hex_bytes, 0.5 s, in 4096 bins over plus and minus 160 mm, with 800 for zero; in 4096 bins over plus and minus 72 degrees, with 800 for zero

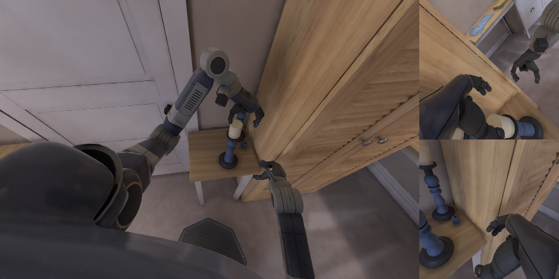R 231 583 257, -30 87 40, 80 0 61, 69, tips 15 5 124, 24 89 125, 6 89 125, -10 40 66, -22 39 59. L 126 384 367, 1 100 4, -99 1 10, 76, tips 15 -1 124, 24 -92 125, 6 -92 125, -10 -40 66, -22 -40 59. Base. Camera 1495, 0 80 59, 100 0 0

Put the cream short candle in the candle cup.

80080080080080080048E8008008008008008008008008008008008008008008009707616B780080080034A800800800800800800800800800800800800800800800800800800
